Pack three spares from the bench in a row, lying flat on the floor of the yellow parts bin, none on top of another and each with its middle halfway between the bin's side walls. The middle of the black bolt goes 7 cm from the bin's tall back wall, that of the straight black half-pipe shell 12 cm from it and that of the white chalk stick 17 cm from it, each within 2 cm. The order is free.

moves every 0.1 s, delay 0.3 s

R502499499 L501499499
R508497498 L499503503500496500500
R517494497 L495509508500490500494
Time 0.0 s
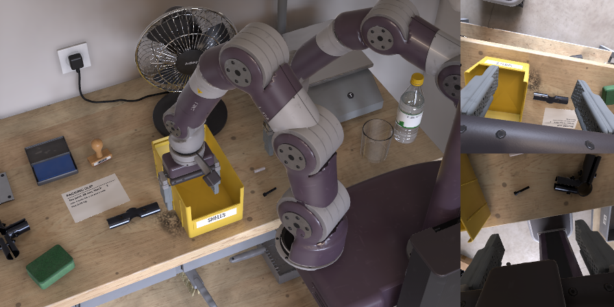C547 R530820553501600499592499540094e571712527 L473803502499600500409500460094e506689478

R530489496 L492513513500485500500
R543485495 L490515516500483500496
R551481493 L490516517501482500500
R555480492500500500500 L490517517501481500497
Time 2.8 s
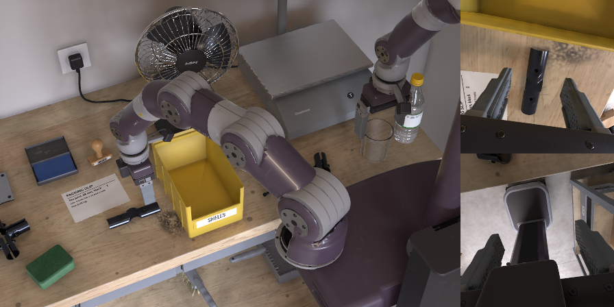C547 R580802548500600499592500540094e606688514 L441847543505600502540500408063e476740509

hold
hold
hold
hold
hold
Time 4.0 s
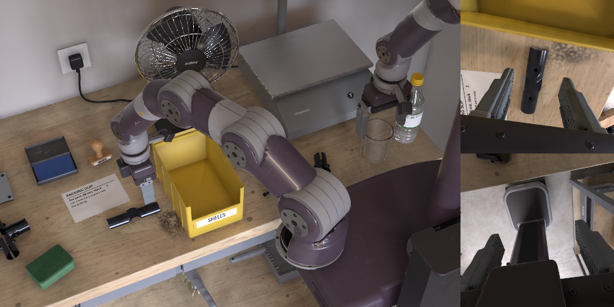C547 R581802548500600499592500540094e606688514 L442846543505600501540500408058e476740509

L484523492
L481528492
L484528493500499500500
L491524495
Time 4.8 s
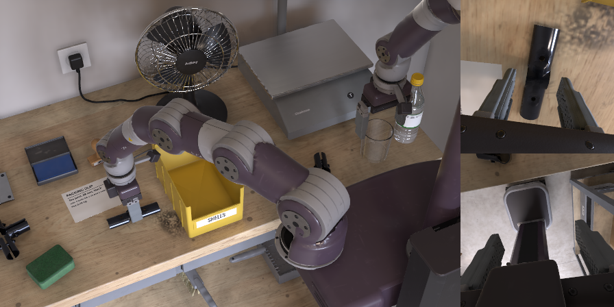C547 R581802548500600500592500540094e606688514 L433861539506600502541499409054e470757507

hold
L501498499500500500466
hold
L501499500
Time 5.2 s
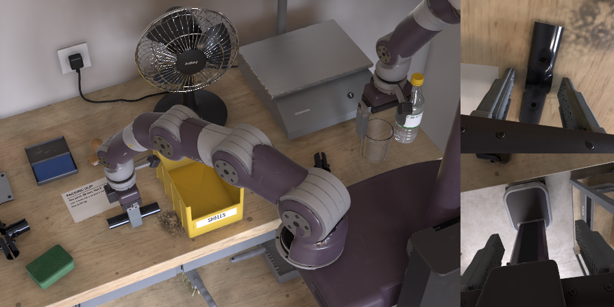C547 R581802548500600499592500540094e606688514 L432864539505600502541500409057e470760507

hold
hold
hold
L501488499
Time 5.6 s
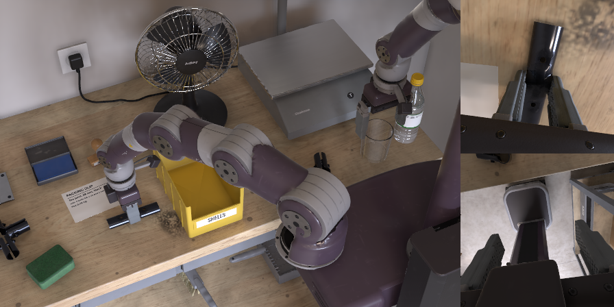C547 R581802548500600499592500540094e606688514 L432864539505600502541500409031e470760507

L501476499
L501461500
L502451499
L501445499
L502447500500499500500
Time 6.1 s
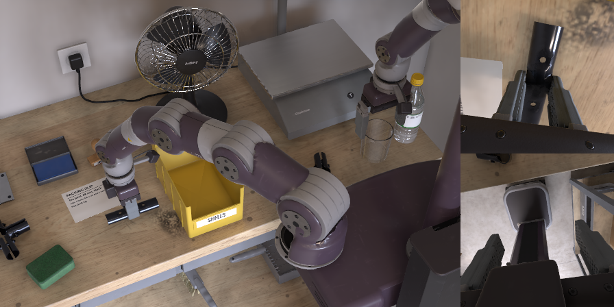C547 R581802548500600499592500540094e606688514 L432858539505600502541500409031e470755507

L507454501499492500500
L515463503499485500500
L527476506499482499500
L538487509499481499500
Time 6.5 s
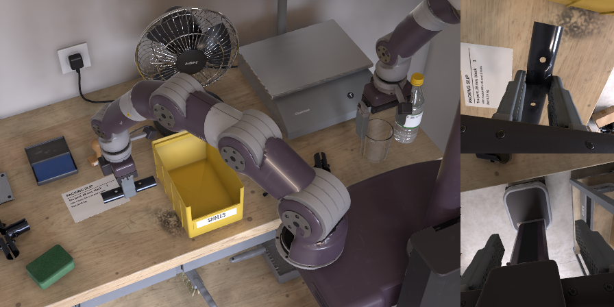C547 R581802548500600499592500540094e606688514 L432837539504600503542501409031e472737505

L545494511500480500500
L548497512500480500500
L548498512500481500500
R501499499 L547499512500482500500
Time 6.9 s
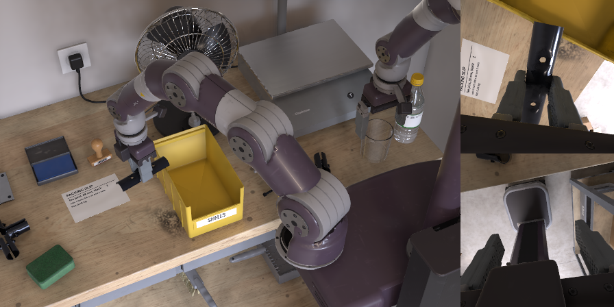C547 R581802548500600499592500540094e606688514 L444828542504600503565500424031e479726506

L543499510500483499500
L537498508500485499500
L528498506500488499500
L520499505500492500500
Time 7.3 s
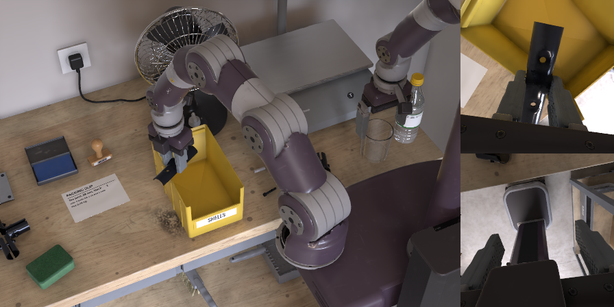C547 R581802548500600499592500540094e606688514 L463828548502600504583500444031e490719510

L511500502500496500500
L504499500
hold
hold
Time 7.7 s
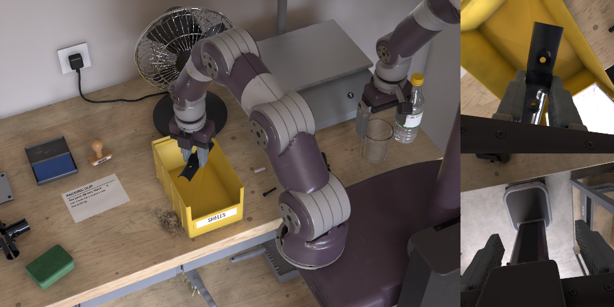C547 R581802548500600499592500540094e606688514 L474828552502600504591500458031e497717513

hold
L500509499
L500521499
L500535499
L500544499501499500500
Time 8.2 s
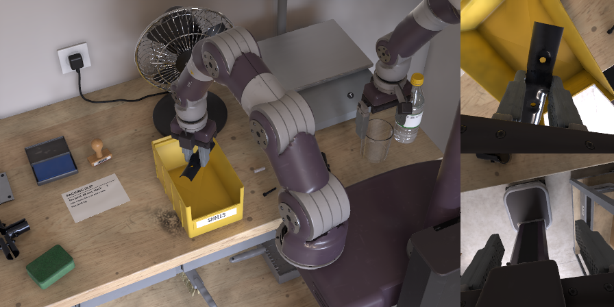C547 R581802548500600499592500540094e606688514 L474829552502600504591500458031e497717513

Re500501501 L500548499e490536515
L501545499
L501538499
L501531499
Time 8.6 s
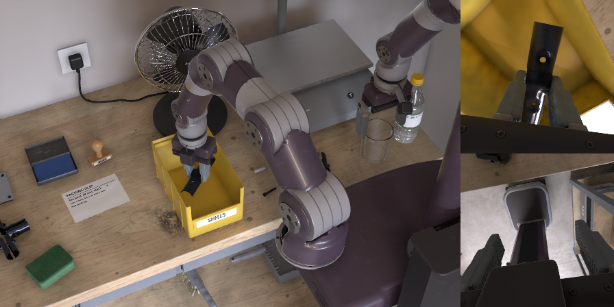C547 R581802548500600499592500540094e606688514 L474845552503600504591499459031e494727517

L501521499
L501512499
L501505499
L501502499500500500515
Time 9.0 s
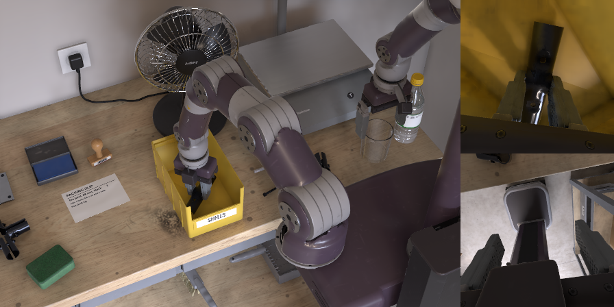C547 R581802548500600500592500540094e606688514 L474861551503600504591499459031e491741521

L500500499500500500510
L500500499
hold
L501499500
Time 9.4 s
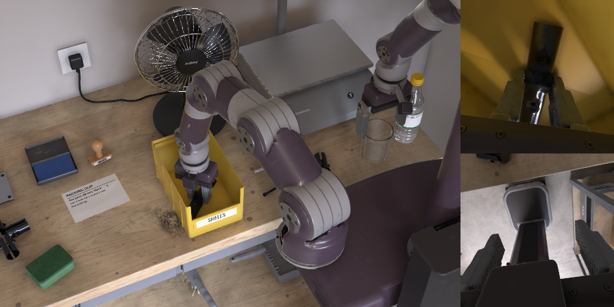C547 R581802548500600499592500540094e606688514 L474863551503600505591500459045e491744522

hold
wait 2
L501488499
L501476499500501500500
L501461499500504501500
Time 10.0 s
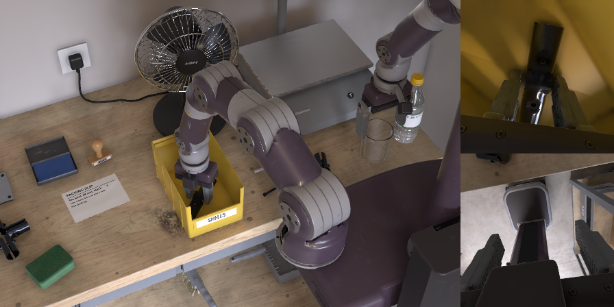C547 R581802548500600499592500540094e606688514 L474863552503600505591500459041e491744522

L503452500500508501503
L508446503499511501500
L514447506498514500493
L525455513498515500500
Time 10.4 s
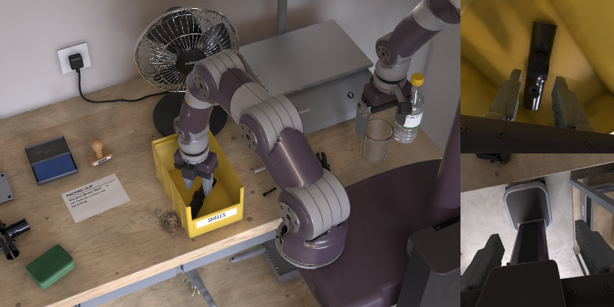C547 R581802548500600499592500540094e606688514 L474852552502600505590501456041e492736520

L536466518499516501491
L544482522499515501500
L548494525499514500500
L550504526499513500500
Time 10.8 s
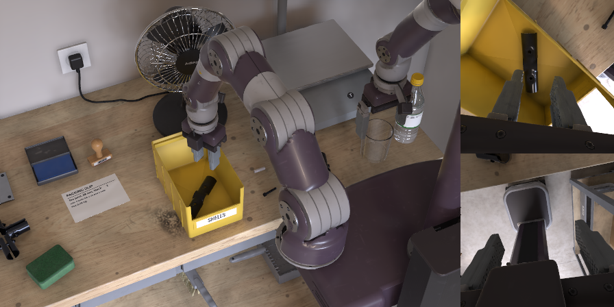C547 R581802548500600499592500540094e606688514 L482832556501600503579501439035e499720517

L549511524499513500497
L545520522499514500500
L540527519500515500500
L529532514500515500500
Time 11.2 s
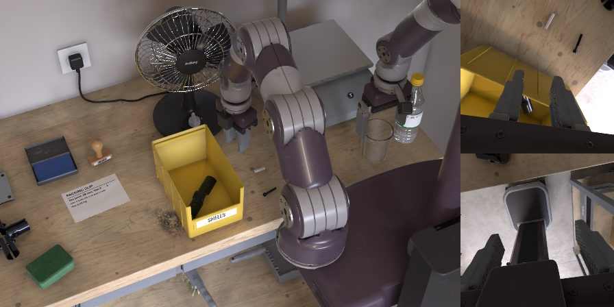C547 R581802548500600499592500540094e606688514 L501830567500600502565501424032e512719523

L518533509500513499500
L509528504500509499500
L504520500500506500503
L501510499501504500500
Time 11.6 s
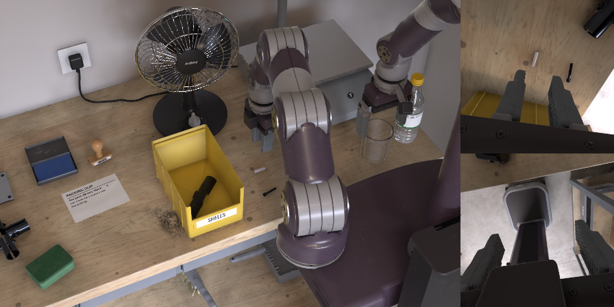C547 R581802548500600500592500540094e606688514 L515842575500600500548500412032e522730530

L501503499501501500495
hold
hold
hold
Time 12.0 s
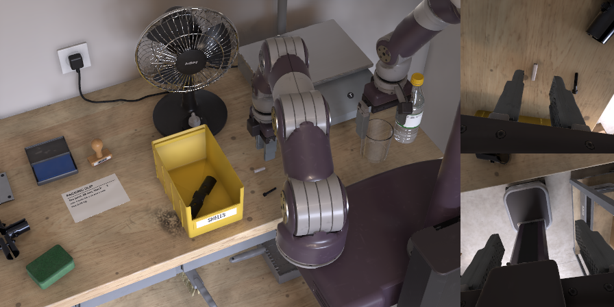C547 R581802548500600499592500540094e606688514 L517849576500600500541500409035e523737533

hold
hold
hold
L499500499
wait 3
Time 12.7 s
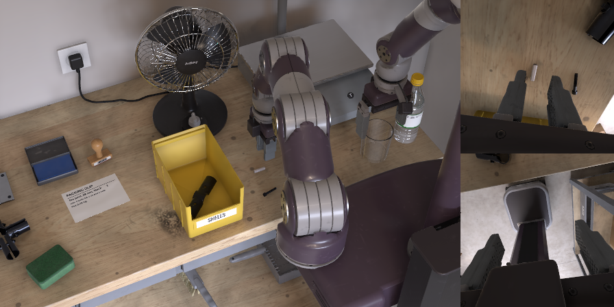C547 R581802548500600499592500540094e606688514 L517849576500600500541500409030e523738533

L497506498
L494514497500501500503
L491522496
L491525497
L493523497501500500495
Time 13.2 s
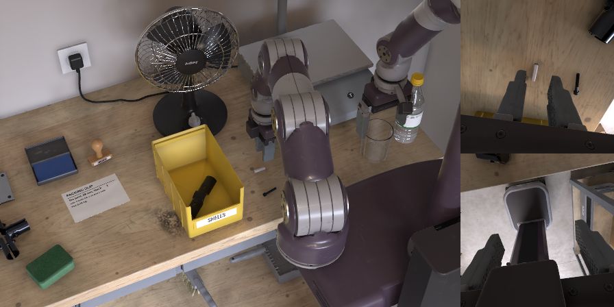C547 R581802548500600499592500540094e606688514 L516852576500600499541500409030e523739533

L496518498
L499512499
L500507499
L500503499
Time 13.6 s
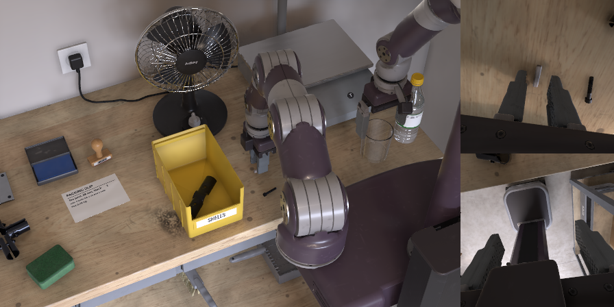C547 R581802548500600499592500540094e606688514 L512861575500600499540499409028e520747535

hold
L500499499
L500498499500500500472
hold
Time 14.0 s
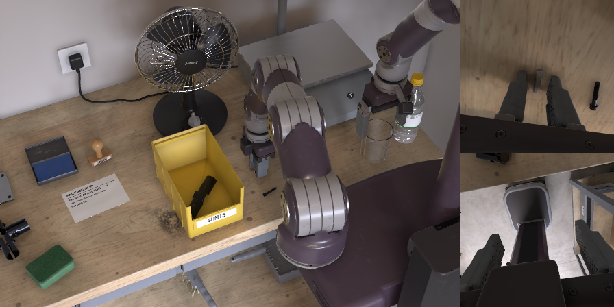C547 R581802548500600499592500540094e606688514 L512865575500600500540500409028e520751535

hold
hold
hold
hold
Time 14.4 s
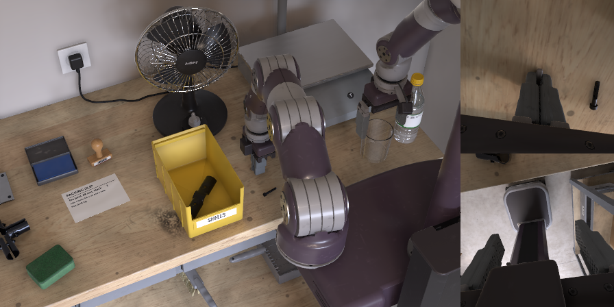C547 R581802548500600499592500540094e606688514 L512864575500600500540500409006e520750535

L500489499
L500476499500499500500
L500461499500495500500
R500499498501500500500 L499451497499489500500
L494447492499484500500
L487449486499482500500
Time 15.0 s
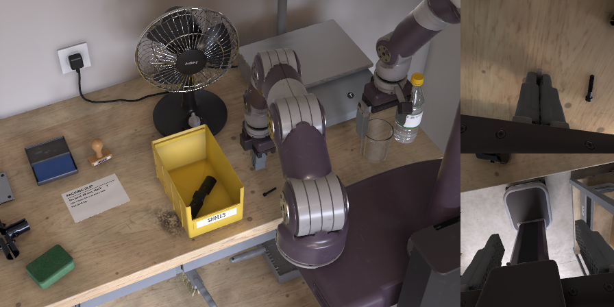C547 R581802548500600499592500540094e606688514 L512858575500600500542500409006e520746534

L479457479499481500500
L472466472499480500500
L466478466499481500500
L462487462499482500500
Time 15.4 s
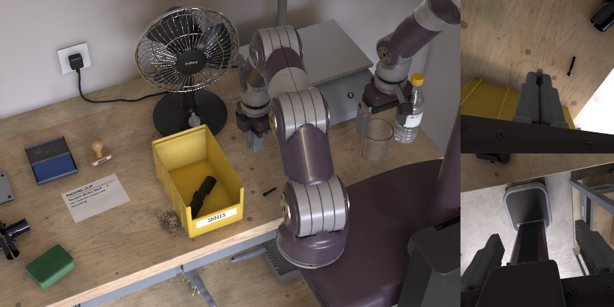C547 R581802548500600500592500540094e606688514 L509837571500600501561501421006e519728529

L461494460499483500500
L462497461499484500500
L466499464499487501500
L472499470499489501500
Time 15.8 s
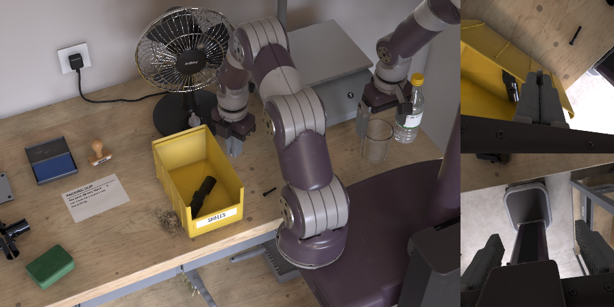C547 R581802548500600500592500540094e606688514 L495829556501600501580500440006e511716519

L479499477499492501500
L485500484500494501500
L493500491
L498499497500499500500
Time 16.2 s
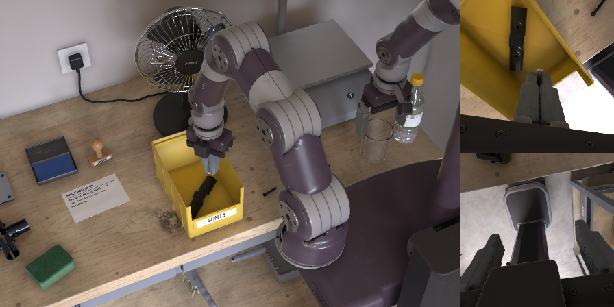C547 R581802548500600500592500540094e606688514 L482829543501600500590499456006e502712512

hold
hold
hold
hold
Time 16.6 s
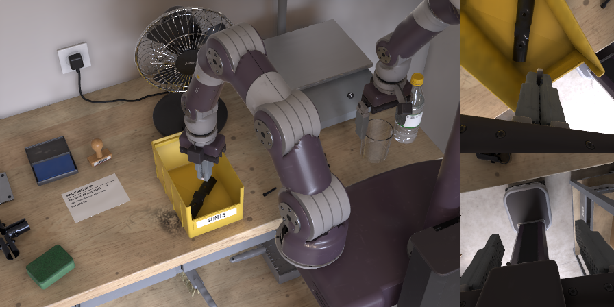C547 R581802548500600500592500540094e606688514 L479829540500600500591500459006e499712509

hold
L501499499
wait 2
L502509500
L502521500
L502535500
L501545499
L501548499
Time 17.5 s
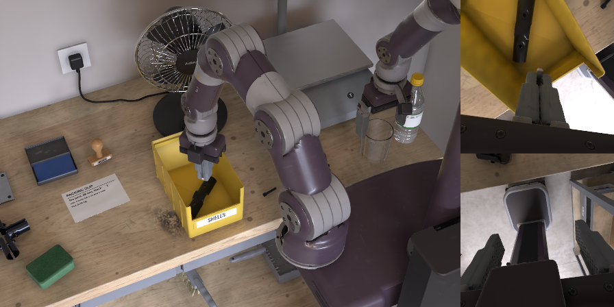C547 R581802548500600500592500540094e606688514 L479830540500600500591500459006e499713510

L501546499
L501539498
L501531498
L500521499
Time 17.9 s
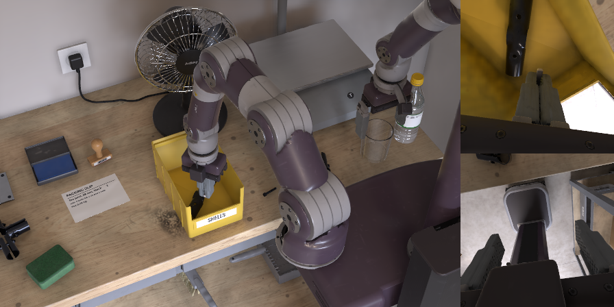C547 R581802548500600500592500540094e606688514 L479848540501600499591499459006e495727516

L501513499
L501506500
L501502500500500500515
L500500500500500500509
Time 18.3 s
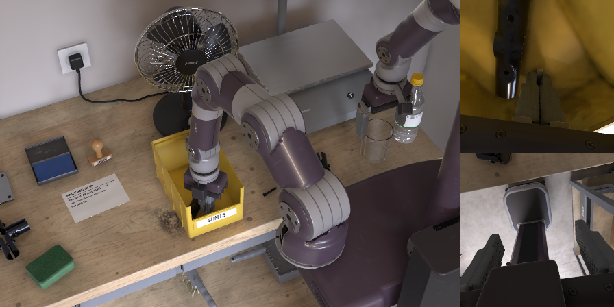C547 R581802548500600500592500540094e606688514 L479862540501600500591499459006e493739520

hold
L500499499
hold
hold
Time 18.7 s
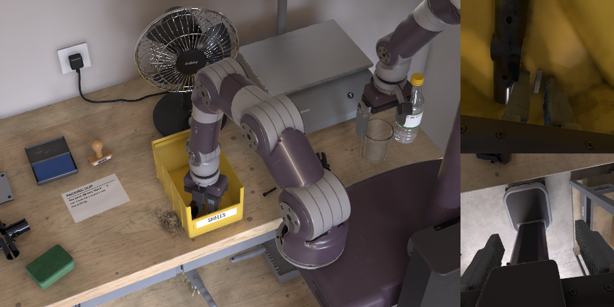C547 R581802548500600500592500540094e606688514 L479864540501600500591499459021e493741520

hold
L501489499
L501477499500500500505
L502464500500502500500
L504455501500505500500
L510450503500508500500
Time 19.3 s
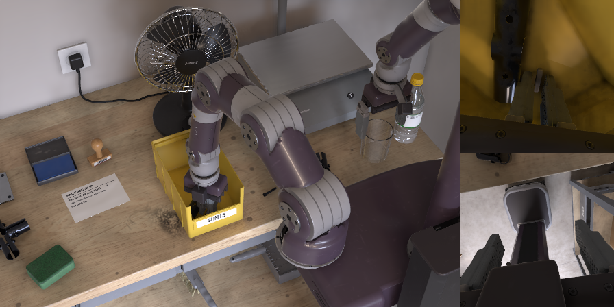C547 R581802548500600500592500540094e606688514 L479862540501600500591499459015e493740520

L516451505499510500500
L525456509499512500500
L534463513499512500504
L543476516499512499500
